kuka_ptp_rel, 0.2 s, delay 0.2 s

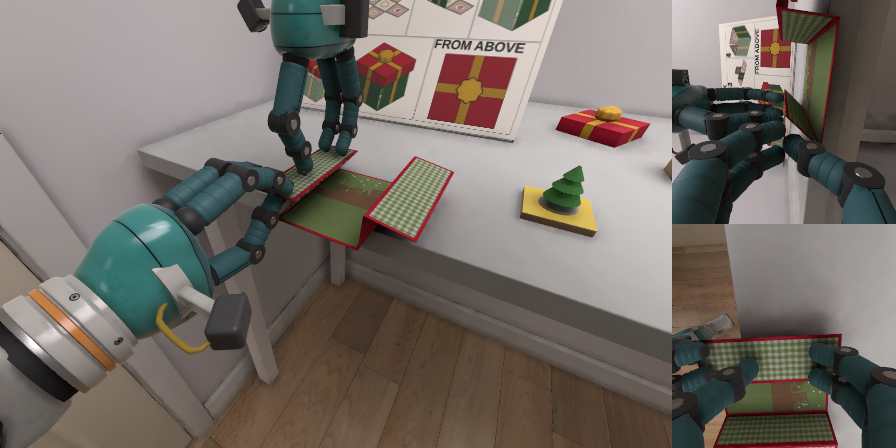R joints 120 25 -98 82 104 -69 101, 472 69 47, 0 0 -100, 93 -38 0, 40, tips 0 -29 145, 12 28 146, -12 28 146. L joints 1 33 -35 129 -70 -24 82, 401 102 30, 93 -38 0, 0 0 -100, 0, tips 0 8 145, 12 -7 146, -12 -6 146. Torso joints 424. Base. Head 8 38. Camera 187 12 170, 78 11 -62, 14 -99 0

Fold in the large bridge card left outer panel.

R: GRIP(40.9)
L: PTP_REL {A1 -0.74, A2 -0.02, A3 0.15, A4 0.32, A5 -0.71, A6 0.30, A7 0.38}
L: GRIP(3.3)
L: SET_thumb({thumb_x 0.0, thumb_y 1.9, thumb_z 0.4})
